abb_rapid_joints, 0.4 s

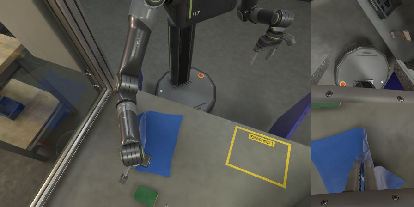R joints 32 38 61 32 -106 32, 525 -504 833, -17 -2 -99, -67 -73 13, 5. L joints -13 18 139 34 -109 22, 305 236 853, 19 -26 -95, 3 -96 27, 110. Torso joints 735. Camera 739 -429 1666, -46 9 -88, 37 93 -9
T_ROB_R: MoveAbsJ [31.6,38.4,61.1,31.5,-106.5,32.1], vmax, fine, tool0;
T_ROB_R: g_MoveTo 4.6;
T_ROB_L: MoveAbsJ [-13.3,17.6,138.9,34.0,-108.6,21.6], vmax, fine, tool0;
T_ROB_L: g_MoveTo 110.0;
Set_torso [734.7];

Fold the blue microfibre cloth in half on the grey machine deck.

T_ROB_R: MoveAbsJ [35.0,32.9,57.9,24.4,-105.1,33.4], vmax, fine, tool0;
T_ROB_R: g_MoveTo 4.2;
T_ROB_L: MoveAbsJ [-13.4,17.5,139.0,34.0,-108.6,21.5], vmax, fine, tool0;
